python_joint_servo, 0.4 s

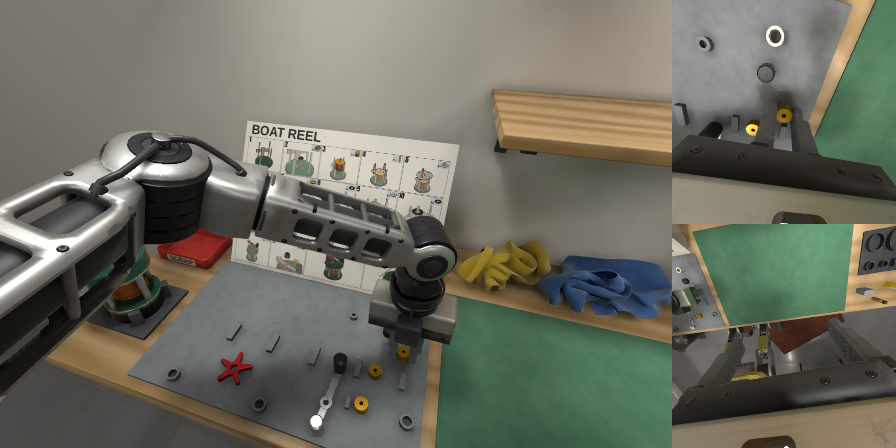R joints 131 64 -98 100 -66 115 -140, 370 -330 362, 0 0 -100, 0 -100 0, 110. L joints 89 7 -111 81 92 -69 69, 441 -15 23, 0 0 -100, -10 -100 0, 19. Torso joints 417. Base. Head 13 36. Camera 126 20 481, 79 18 -58, 23 -97 0
right.servo_j([2.292, 1.123, -1.707, 1.750, -1.150, 2.014, -2.440])
right.gripper.move(0.110)
left.servo_j([1.553, 0.122, -1.930, 1.420, 1.605, -1.209, 1.201])
left.gripper.move(0.019)
torso.move(0.417)
base.move(0.000, 0.000, 0.000)
head.move(0.229, 0.621)

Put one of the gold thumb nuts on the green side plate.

right.servo_j([2.290, 1.125, -1.708, 1.754, -1.152, 2.011, -2.439])
left.servo_j([1.700, 0.164, -1.827, 1.492, 1.718, -1.347, 1.200])
left.gripper.move(0.000)
torso.move(0.419)
